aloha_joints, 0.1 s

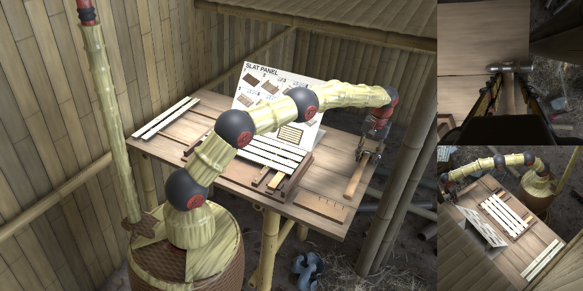R joints 29 45 31 32 0 73 -29, 724 -384 802, -1 1 -100, 0 -100 -1, 42. Torso joints 67. Base. Camera -522 -485 1713, 66 44 -61, 54 -84 -2
[0.508, 0.784, 0.540, 0.555, 0.002, 1.271, -0.504, 0.32, 0.067, 0.000, 0.000, 0.000]

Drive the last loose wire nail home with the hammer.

[0.508, 0.780, 0.553, 0.541, 0.002, 1.276, -0.504, 0.02, 0.067, 0.000, 0.000, 0.000]
